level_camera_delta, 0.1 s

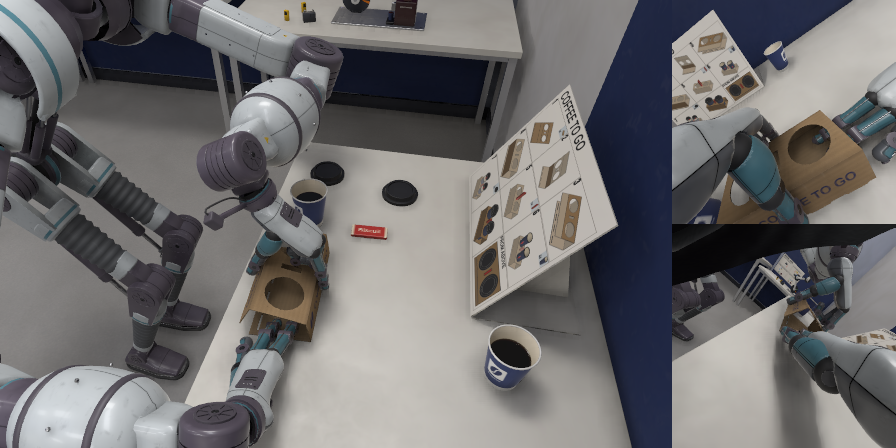R -103 760 373, 18 97 19, 16 -22 96, 35, tips 72 128 92, 38 177 119, 6 189 127. L -82 678 570, -13 99 2, -98 -13 14, 82, tips 23 15 152, 22 -122 155, 9 -54 92. Camera 1521, 0 69 72, 100 0 0

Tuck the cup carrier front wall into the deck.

R500507499495500501485t500500500i501493508m500498502 L499496501503500518487t499500501i500504501m500500500
